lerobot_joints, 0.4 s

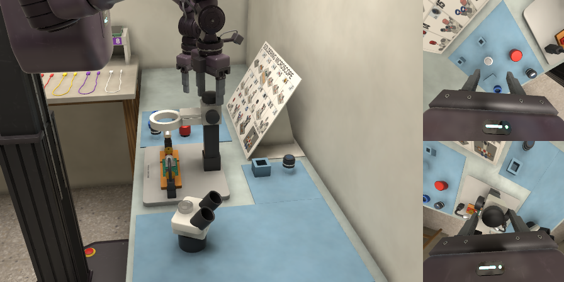R joints 103 12 -107 108 -73 8 -26, 385 5 244, 0 -1 -100, 51 -86 0, 71. L joints 89 74 -112 119 -70 -11 -91, 359 316 153, 0 0 -100, -70 -71 0, 60. Torso joints 769. Base. Camera 269 -968 655, 10 86 -49, 99 -12 -1
{"right_j1.pos": 103.5, "right_j2.pos": 12.3, "right_j3.pos": -106.9, "right_j4.pos": 107.8, "right_j5.pos": -72.9, "right_j6.pos": 8.1, "right_j7.pos": -25.7, "right_grip.pos": 64, "left_j1.pos": 89.5, "left_j2.pos": 73.8, "left_j3.pos": -112.3, "left_j4.pos": 119.4, "left_j5.pos": -70.2, "left_j6.pos": -11.4, "left_j7.pos": -90.6, "left_grip.pos": 54, "t1.pos": 769.2, "forward.pos": 0.0, "left.pos": 0.0, "turn_left.pos": 0.0}

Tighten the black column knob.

{"right_j1.pos": 103.6, "right_j2.pos": 12.2, "right_j3.pos": -106.9, "right_j4.pos": 107.7, "right_j5.pos": -73.1, "right_j6.pos": 8.4, "right_j7.pos": -25.8, "right_grip.pos": 57, "left_j1.pos": 89.5, "left_j2.pos": 73.8, "left_j3.pos": -112.3, "left_j4.pos": 119.4, "left_j5.pos": -70.2, "left_j6.pos": -11.4, "left_j7.pos": -90.6, "left_grip.pos": 54, "t1.pos": 769.2, "forward.pos": -0.1, "left.pos": 0.1, "turn_left.pos": 0.0}
